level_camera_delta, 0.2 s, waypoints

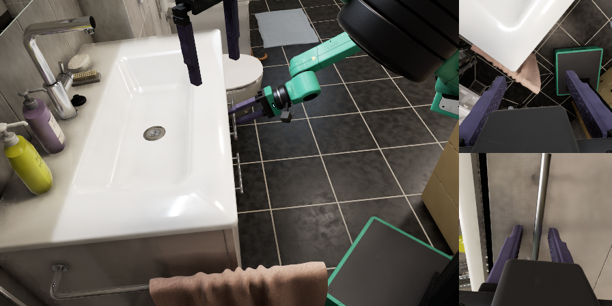R -51 629 780, -94 34 -6, 34 94 2, 34. L -49 281 487, 0 100 0, 66 0 75, 80. Camera 785, -7 70 71, 100 9 0

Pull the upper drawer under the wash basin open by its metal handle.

R500500500500500500500 L500500500500500500500
